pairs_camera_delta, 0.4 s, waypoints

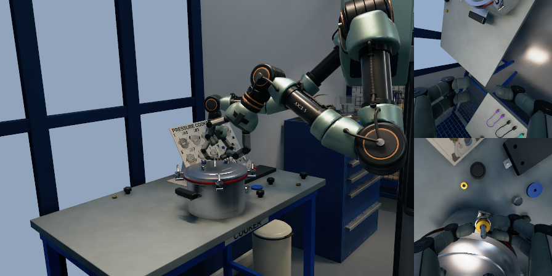R 44 91 1521, 7 98 19, 97 -12 23, 26, tips 0 -22 130, 12 21 131, -12 21 131. L 36 33 1015, -51 78 37, 78 60 -17, 34, tips 0 26 129, 12 -25 130, -12 -25 131. Base. Camera 556, -4 -98 -20

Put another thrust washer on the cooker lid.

R: position x=+0 y=-25 z=-5 grip=+1 thumb thumb_x=+0 thumb_y=+0 thumb_z=+0 index index_x=+0 index_y=+0 index_z=+0 middle middle_x=+0 middle_y=+0 middle_z=+0 | L: position x=+0 y=+0 z=+0 thumb thumb_x=+0 thumb_y=+0 thumb_z=+0 index index_x=+0 index_y=+0 index_z=+0 middle middle_x=+0 middle_y=-1 middle_z=+0 | base forward=+0 left=+0 turn_left=+0.0
